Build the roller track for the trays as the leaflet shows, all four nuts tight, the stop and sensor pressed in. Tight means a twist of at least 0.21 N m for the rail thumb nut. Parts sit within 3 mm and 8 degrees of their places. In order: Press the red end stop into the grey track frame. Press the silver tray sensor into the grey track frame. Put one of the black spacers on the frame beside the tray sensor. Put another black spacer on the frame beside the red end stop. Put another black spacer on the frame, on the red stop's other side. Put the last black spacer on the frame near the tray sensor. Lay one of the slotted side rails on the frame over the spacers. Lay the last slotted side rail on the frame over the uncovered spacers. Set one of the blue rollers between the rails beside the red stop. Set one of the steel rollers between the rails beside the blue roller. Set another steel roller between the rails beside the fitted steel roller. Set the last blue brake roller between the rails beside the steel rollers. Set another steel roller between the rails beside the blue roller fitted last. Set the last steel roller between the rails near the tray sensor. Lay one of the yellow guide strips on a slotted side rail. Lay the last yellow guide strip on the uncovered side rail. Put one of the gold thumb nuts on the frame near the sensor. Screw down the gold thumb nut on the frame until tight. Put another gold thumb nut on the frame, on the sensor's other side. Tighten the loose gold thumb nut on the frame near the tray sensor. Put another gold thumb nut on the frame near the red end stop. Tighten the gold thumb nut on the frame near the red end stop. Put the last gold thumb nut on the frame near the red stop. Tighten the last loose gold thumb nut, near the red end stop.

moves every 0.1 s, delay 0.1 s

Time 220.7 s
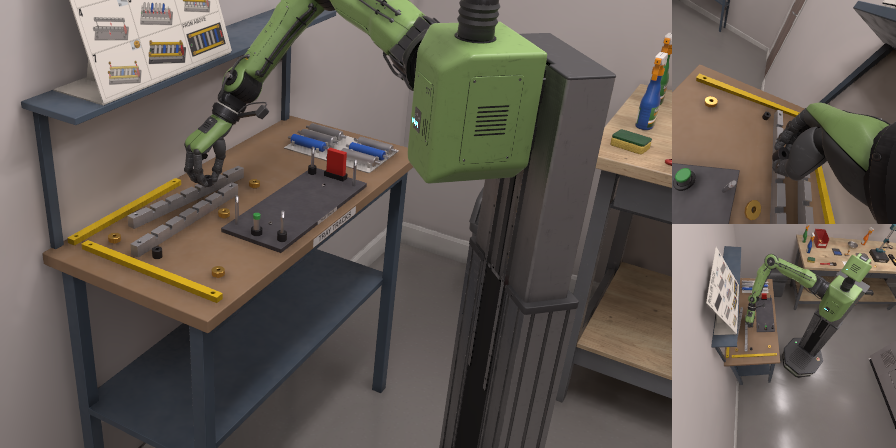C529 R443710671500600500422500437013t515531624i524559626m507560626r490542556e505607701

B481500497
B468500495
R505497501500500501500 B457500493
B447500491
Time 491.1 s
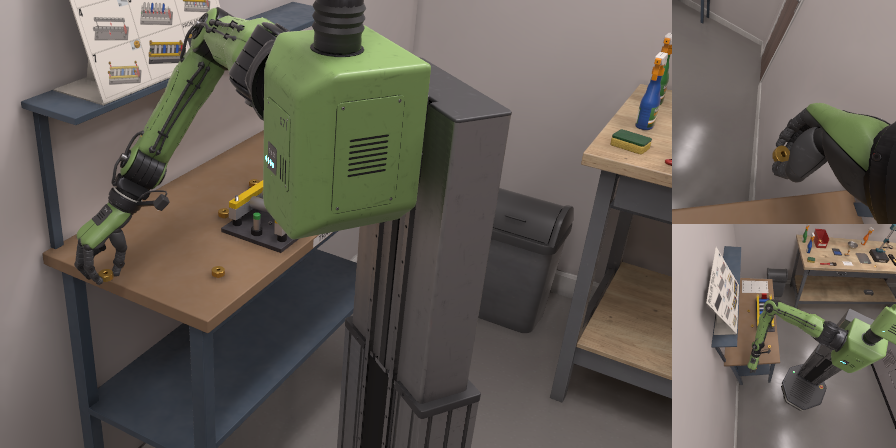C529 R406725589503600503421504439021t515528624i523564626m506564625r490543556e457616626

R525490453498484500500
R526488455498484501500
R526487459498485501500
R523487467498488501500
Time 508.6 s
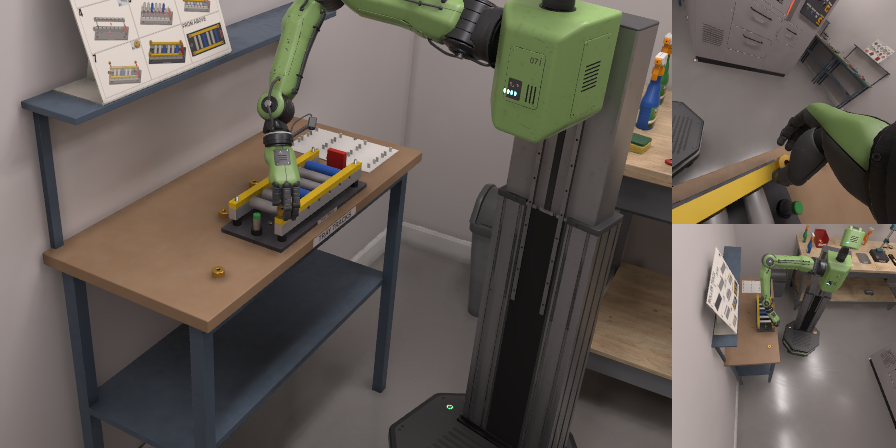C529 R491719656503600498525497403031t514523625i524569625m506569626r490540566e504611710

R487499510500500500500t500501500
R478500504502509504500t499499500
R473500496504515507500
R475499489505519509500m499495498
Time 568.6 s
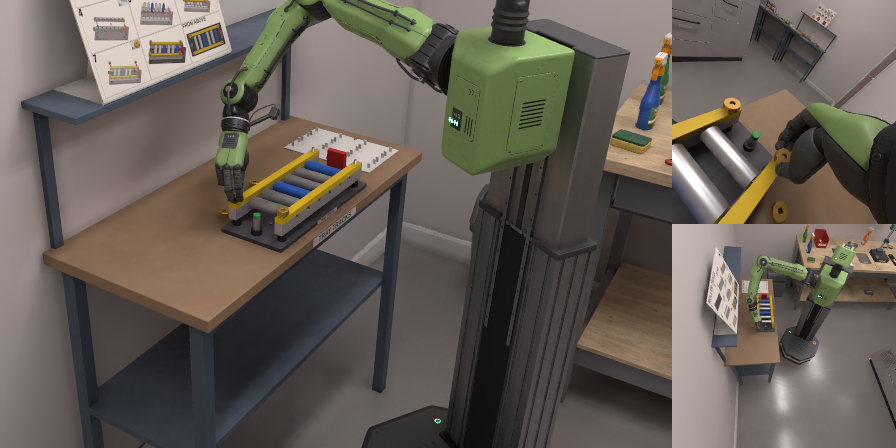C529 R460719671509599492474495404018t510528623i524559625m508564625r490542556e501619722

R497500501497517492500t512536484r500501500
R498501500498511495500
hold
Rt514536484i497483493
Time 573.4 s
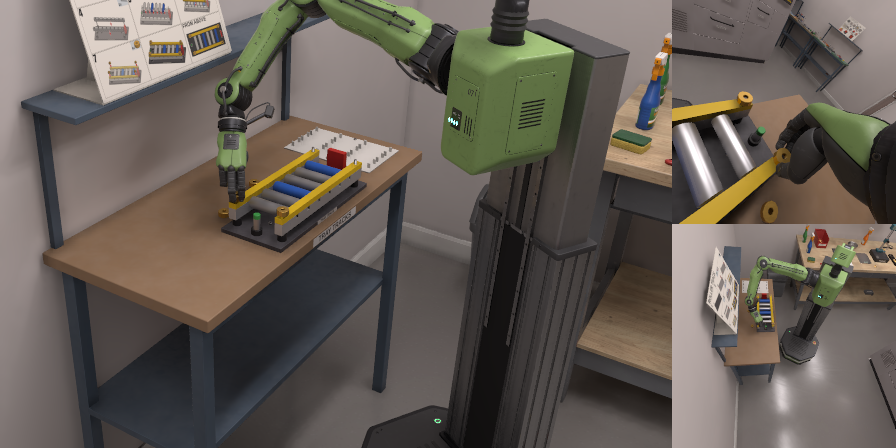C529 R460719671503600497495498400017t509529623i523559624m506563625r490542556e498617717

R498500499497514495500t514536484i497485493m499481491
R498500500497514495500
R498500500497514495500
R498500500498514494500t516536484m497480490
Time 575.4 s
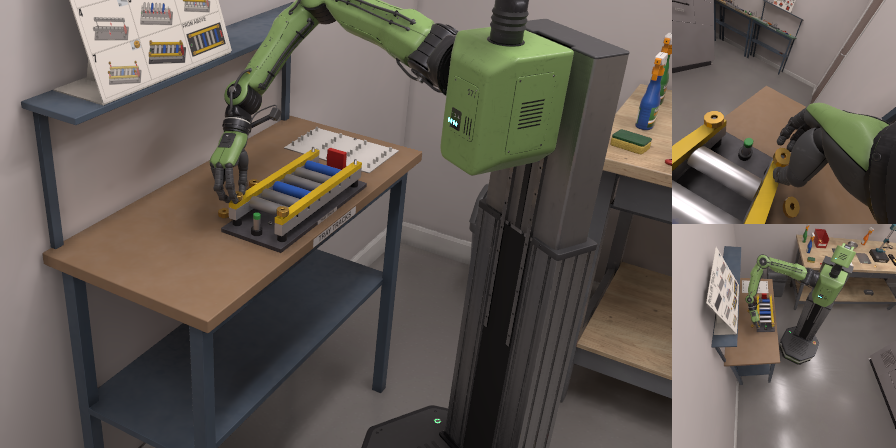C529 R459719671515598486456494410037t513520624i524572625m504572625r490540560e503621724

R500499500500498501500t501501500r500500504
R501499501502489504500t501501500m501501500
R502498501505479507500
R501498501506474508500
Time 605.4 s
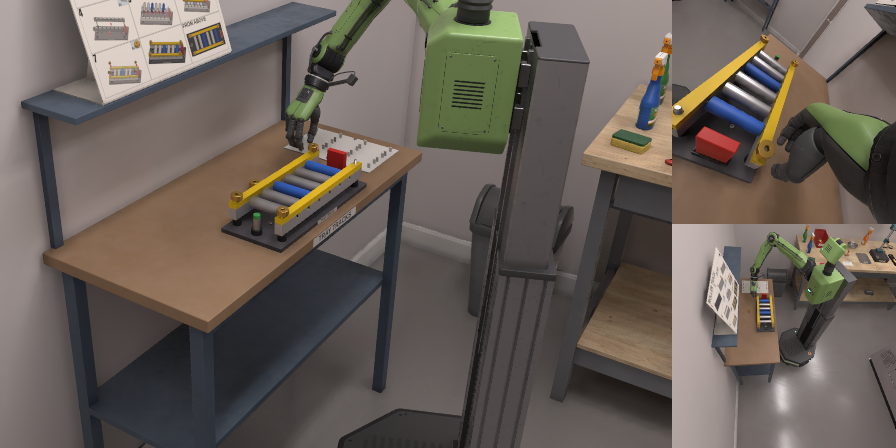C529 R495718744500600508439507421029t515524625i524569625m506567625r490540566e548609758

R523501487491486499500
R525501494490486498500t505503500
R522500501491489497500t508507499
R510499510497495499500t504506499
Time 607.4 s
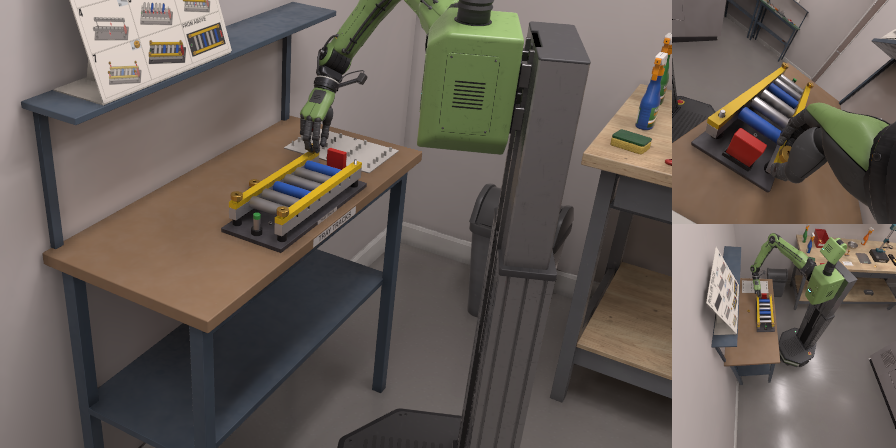C529 R502718745501600499450499413033t516525624i525572626m507574626r490540566e550612759

R478499500509513501500
R490500490m500499500
R503500483499498500500m500501500
R515500483494490500500
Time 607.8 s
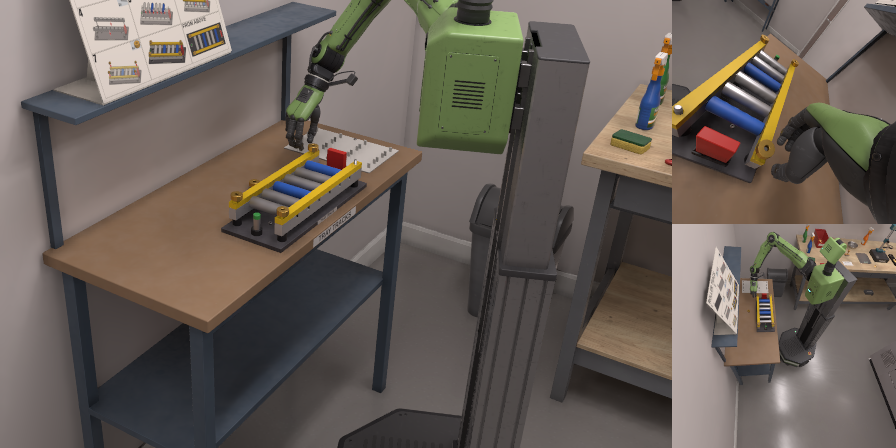C529 R495718744501600508439507421029t515525624i524569625m506568625r490540566e548609758

R523501487491486499500
R525502494490486498500t506503500
R522500501491489498500t509507500
R510499509496495499500
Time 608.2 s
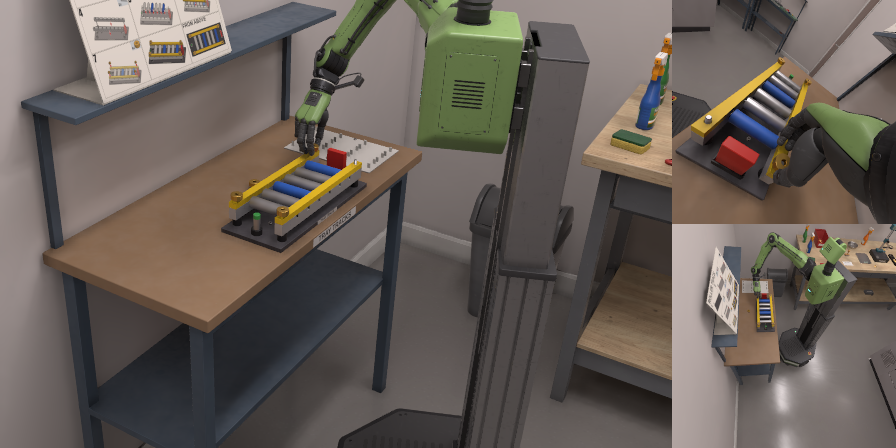C529 R503719740501600496455497411032t514522625i524569625m506569625r490540566e550612759

R499500515501502500500t501501500
R486500516506508501500t499500500
R477499514509513502500
R475499507510515502500m499493498
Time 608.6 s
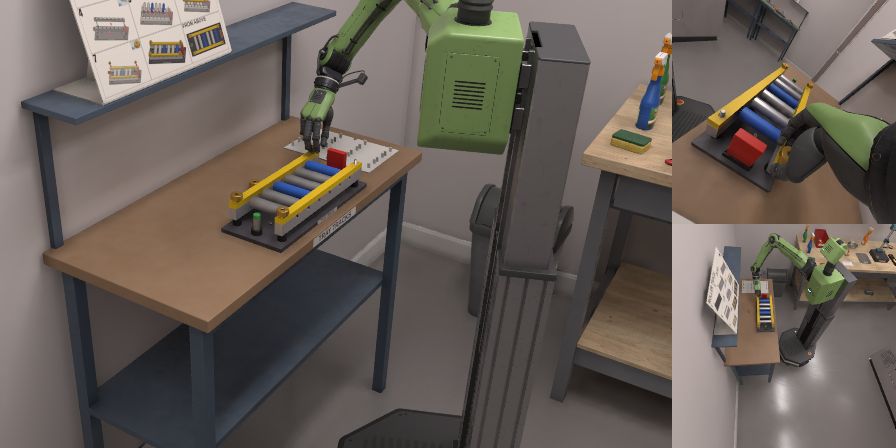C529 R502718745500600499451499413033t516525624i525572626m507574626r490540566e550612759

R477499499509513501500m500497499
R489500490
R503500483499499500500
R516501483494491500500m500501500
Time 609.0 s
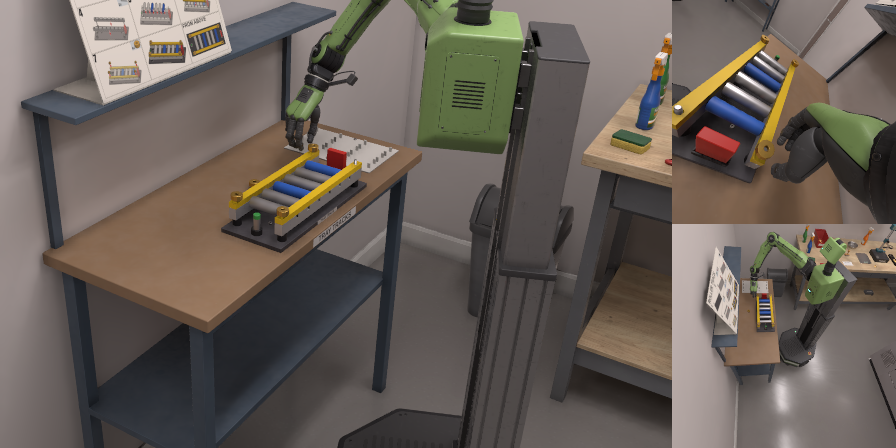C529 R495718744501600508439507421029t516525624i524569625m506569625r490540566e548609758

R523501488491485499500
R526501495490485498500
R522500501491489497500t508506500
R510499509496495499500t504505499
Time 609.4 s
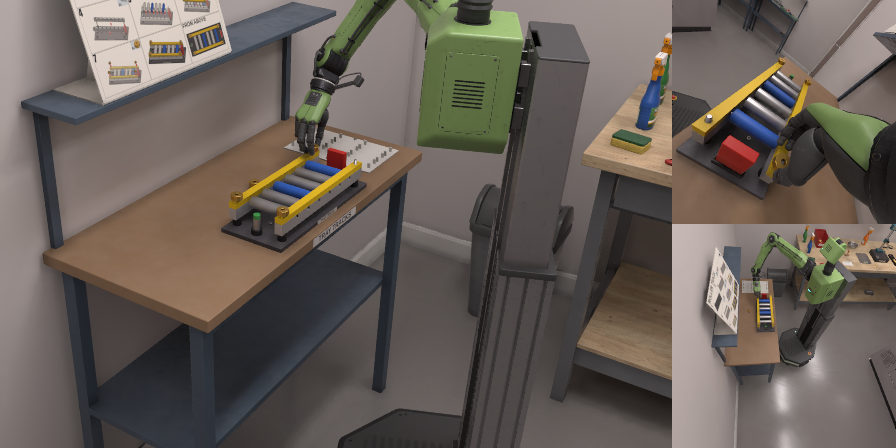C529 R503719740501600496455497411031t514523625i524569625m506570625r490540566e550612759

R498500515501502500500t501501500
R486500516505509501500t499500500
R477500513509513502500
R474500507510515502500m499493499
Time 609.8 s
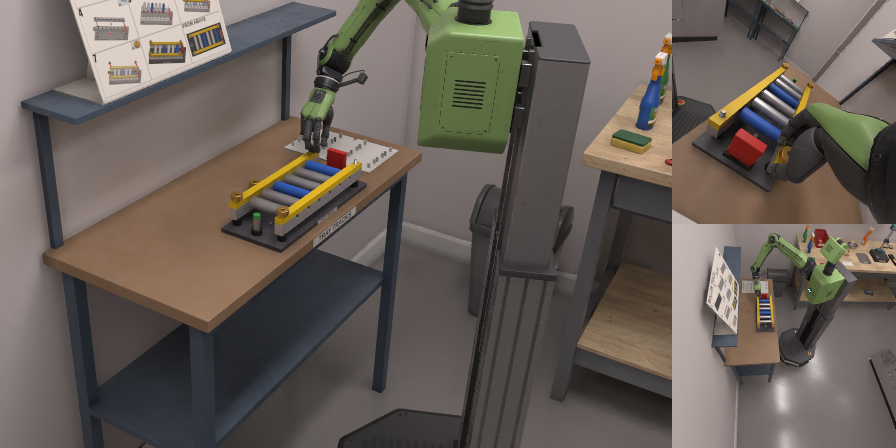C529 R502718745501600499450499413033t516525624i525572626m507575626r490540566e550612759

R476499500509513501500m500495499
R489500490i499496499m500499500
R503500484499498501500i500499500
R516500483494491500500
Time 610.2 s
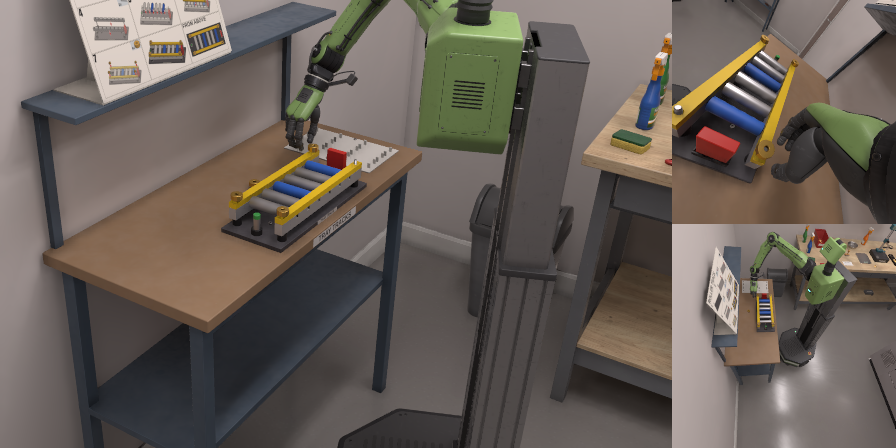C529 R495719744501600508439507421029t515525624i524569625m506569625r490540566e548609758

R523501487491486499500i500501500
R525501494490486498500t505503500
R522500501491488497500t509506500
R510499509497495499500t505506499
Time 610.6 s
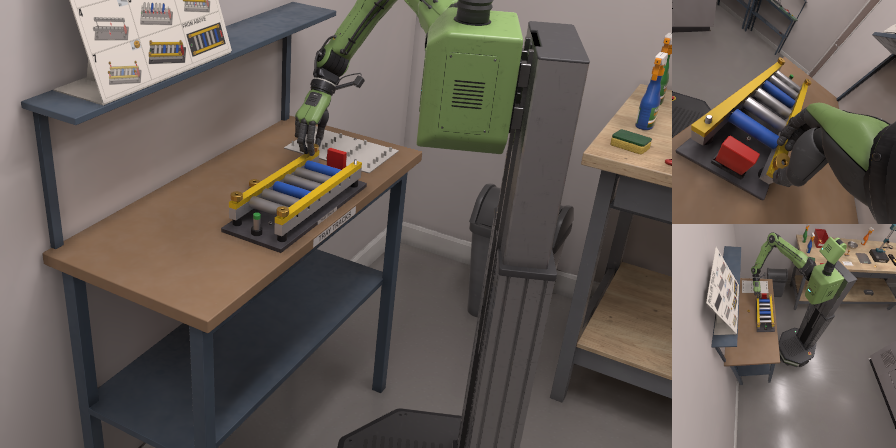C529 R503719740501600496455496411032t514522625i524569625m506569625r490540566e550612759

R500500514501501500500t501501500
R497500511t499500500
hold
hold
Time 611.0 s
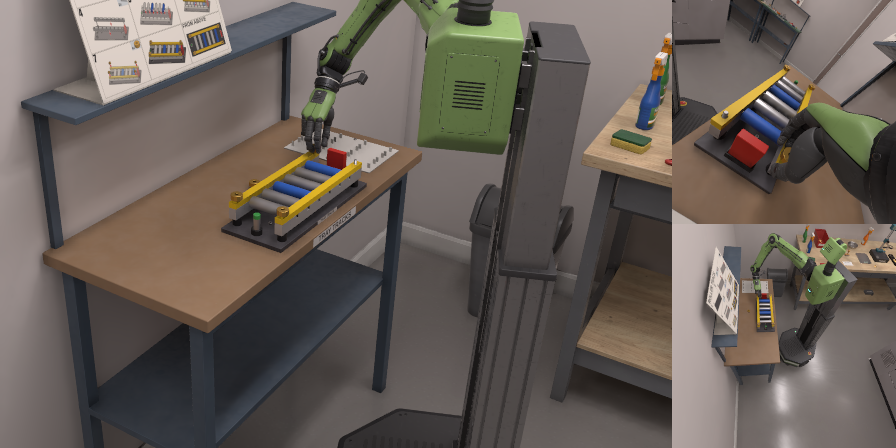C529 R505719744501600495456496410031t516525624i524569625m507574626r490540566e551613759

Rm499494499
R496501504501502500500
R487500508505507501500m499493498
R477499511509513502500t500496500i500504500m498496498
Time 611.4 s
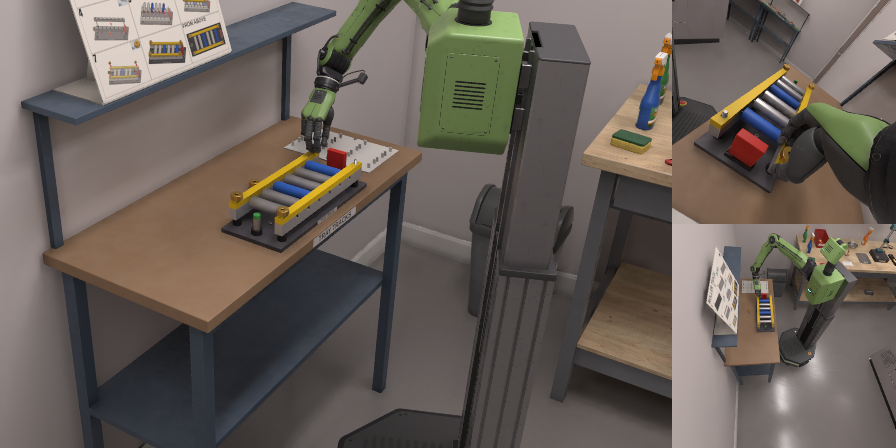C529 R503718744501600497453498412032t515525624i524570625m507575627r490540566e551612759

R474499507510515502500
R478499500509513502500m499499499
R495500494502503501500m500503500
R511500491496493500500m501503501
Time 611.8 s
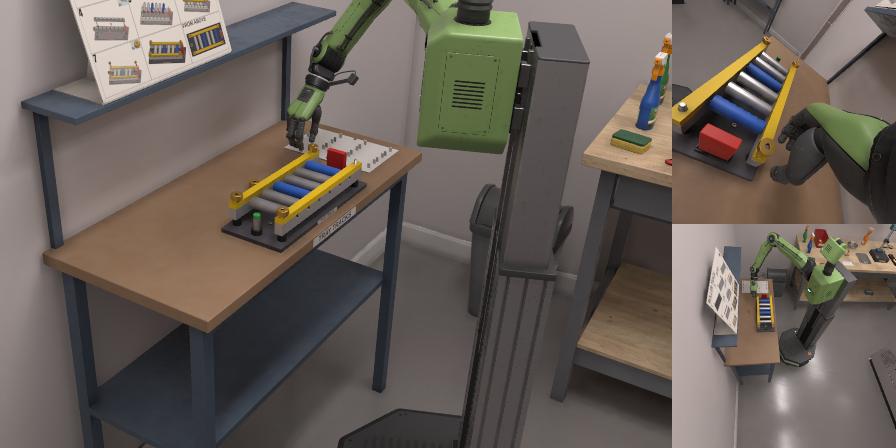C529 R495718746500600507441506420036t515521624i524574625m505571624r490540566e548610758

R515501493494491500500m501503501
R511501496496493500500
R506500498
R502500499499499499500
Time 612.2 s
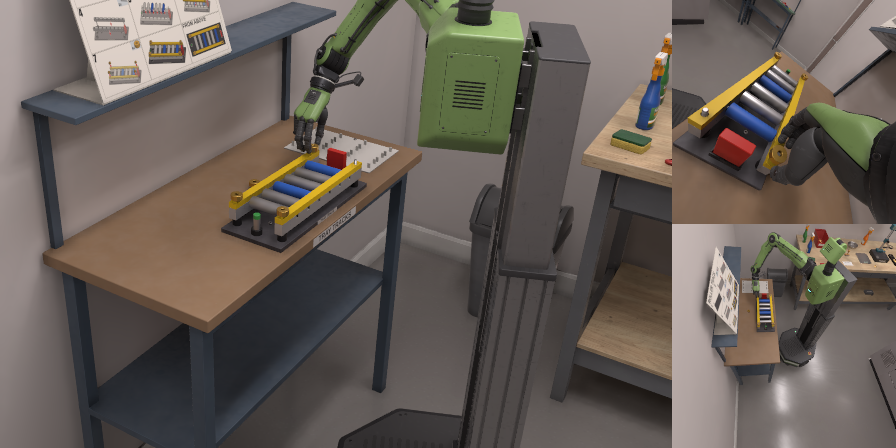C529 R500719744499600501449501414037t515521624i524574625m506573625r490540566e550611759

hold
hold
hold
R500499499502488500500
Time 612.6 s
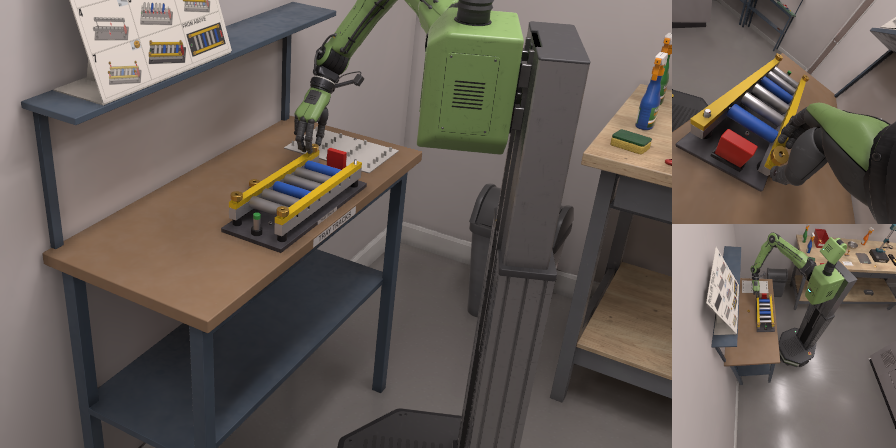C529 R500719743500600501449501414037t515521624i524574625m506573625r490540566e550611759

R501498498503477500500
R501499497503473500500
R500501496503475500500t500504500i500496500m500496500
R501502497502484500500t500505500m500495500
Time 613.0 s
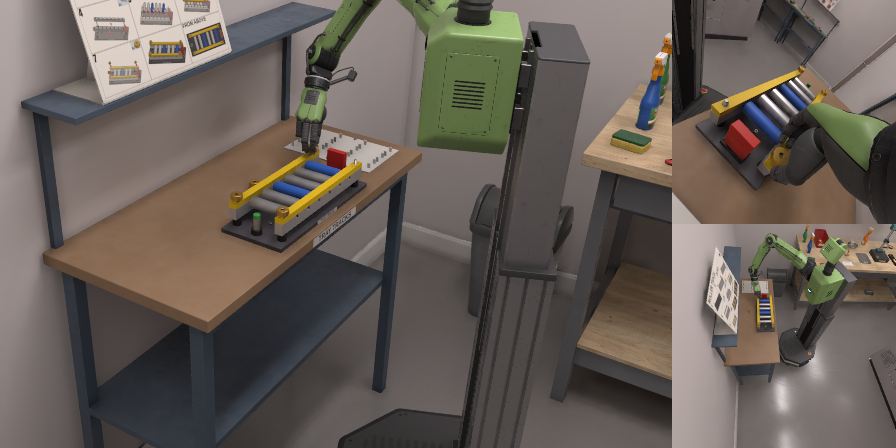C529 R500718742499600505483505402036t515522624i524573625m506573625r490540566e539609754

Ri500496500m500495500
R501500500500499500500t500499500i500496500m500495500
Ri500496500m500495500
Ri500496500m500495500
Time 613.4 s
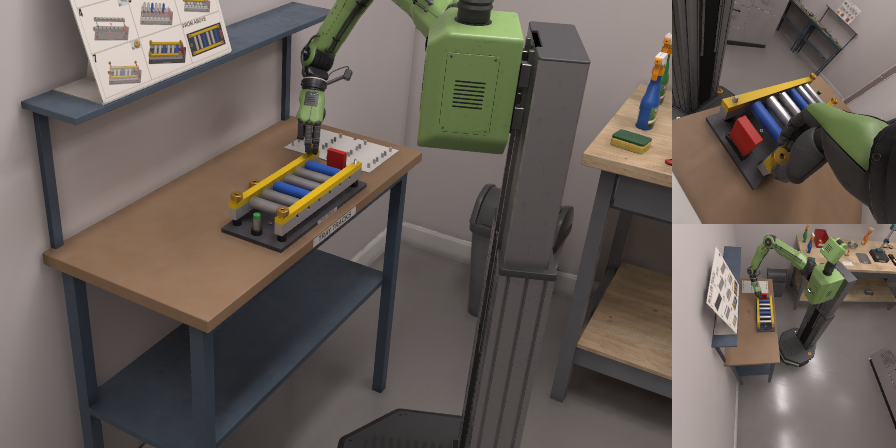C529 R501719742499600505488505401028t515523624i524567625m506566625r490540566e537609753

Ri500496500m500495500
Ri500496500m500495500
Ri500496500m500495500
Ri500496500m500500499
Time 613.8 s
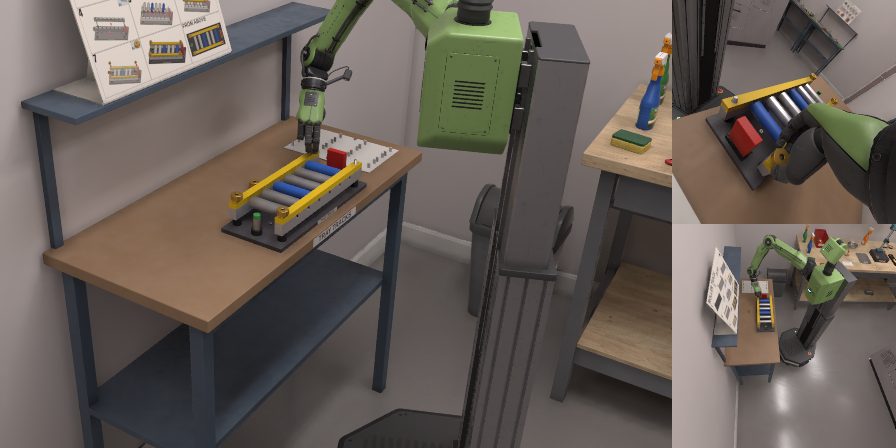C529 R501719742499600505488505401024t515522624i524562625m506561626r490540566e537609753

Ri500495500
Rt500508499i499497499m500495498
Rt502522494i498491496m499487495r500500498
Rt503530490i497487494m499484493r500500497
R500499500500502500500r500500497
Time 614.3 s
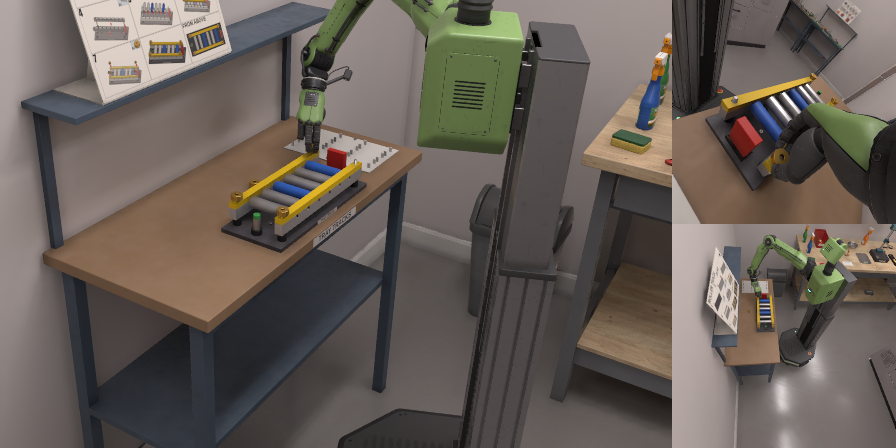C529 R501719742499600505488505401020t515525624i523560625m506560625r490540564e537609753

R500499500500509500500t502528491i498487495m499484493r500500497
R499500500499516500500r500500497
R500500500498519501500t502530489i498486495m499483492r500500497
R500500501497520500500t504533487i497485494m500481491r500500497
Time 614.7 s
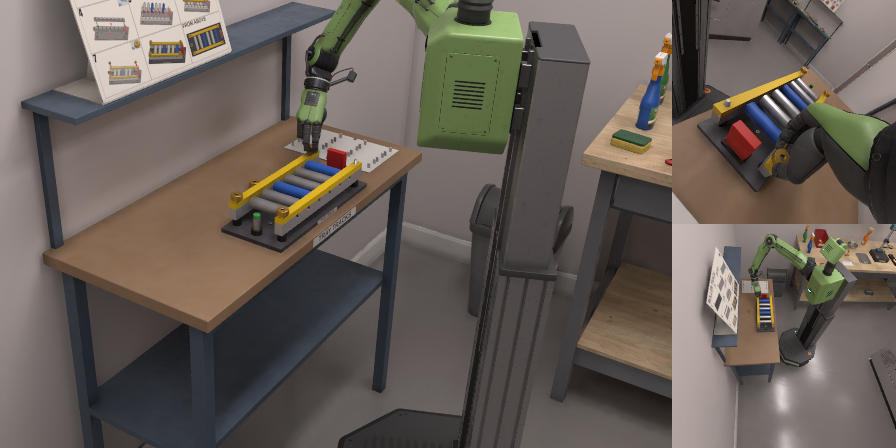C529 R501719742499600504469503405019t514525624i524559625m505561626r490540560e543610756

R499500501497521500500t506537484i497484493m500479489r500501497
R499501500496521499500t507538484i497483493m498477488
R500501501496520499500r500501498
R499501501495519498500t509538484r500501499
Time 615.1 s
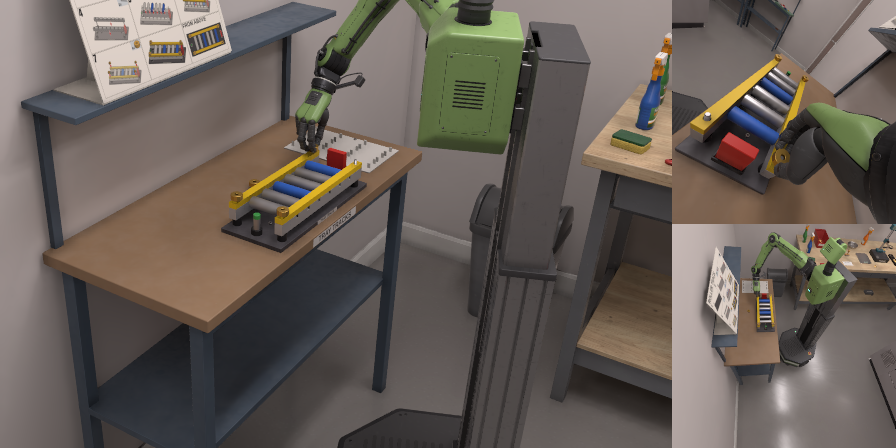C529 R501719742500600498442499419018t510527624i523558625m506561626r490541557e553612760

R499501501494519497500
R499501501493520497500r500501499
R499501501493519497500
R499501501493517496500t513538483m498477487
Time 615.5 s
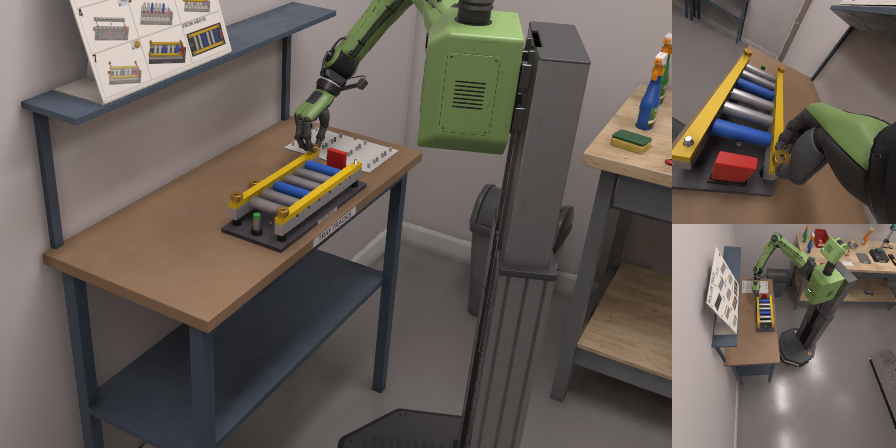C529 R500719742502599489422495438018t509527623i523558625m507561626r490543556e560616761

R499501501495511497500
hold
hold
Rt511529491i498487495m500482491
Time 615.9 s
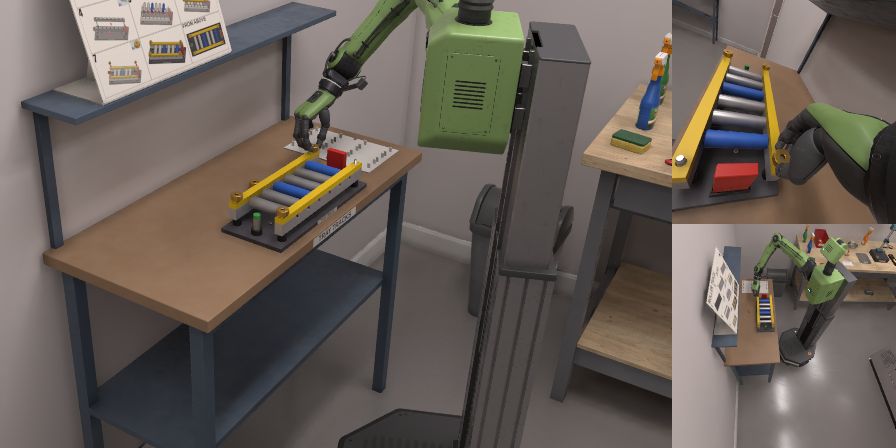C529 R500719742503599484416494446017t510527623i524559625m505561626r490543556e562617762

Rt504510498i499496499m500494498
Rt500499500i500501500m499500500
Rt499499500i499502500m498502500
Rt500498500i500503500m499503500
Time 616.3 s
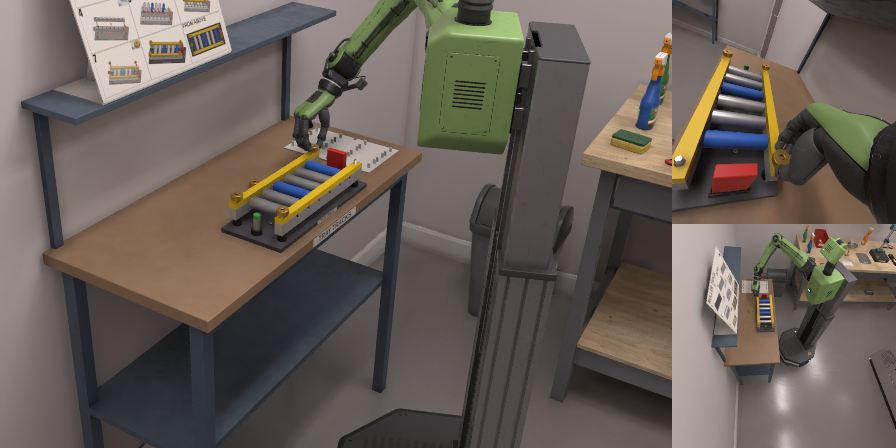C529 R500719742503599484416494446022t509524624i524560625m506562626r490543556e562617762

Rt500497500i500504500m500504500
Rt503492500i500512500m500511500r500498504
Rt504495500r500497506
Rt504499500r500498508
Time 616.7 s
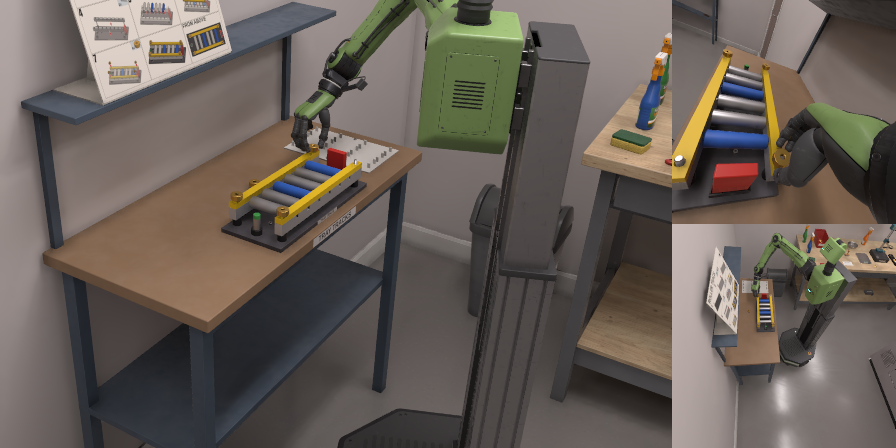C529 R500719742503599484416494446038t512518624i524571625m506572626r490541559e562617762

Rm501502499
R500500500500498500500r500500504
R502499501504488501500t501501501
R502498502507477502500
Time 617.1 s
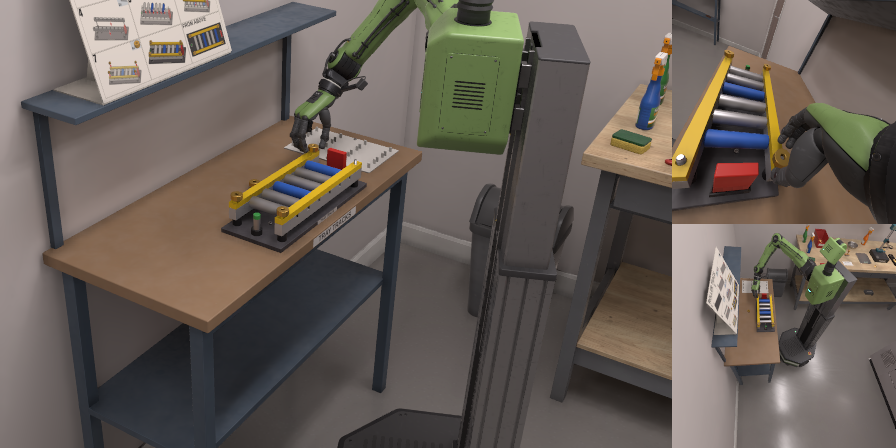C529 R501719743504599486420495440039t514519624i524573625m507574625r490540565e560616761

R502498501508472503500
R501499500508472503500
R501498499507471503500
R501499498505471502500
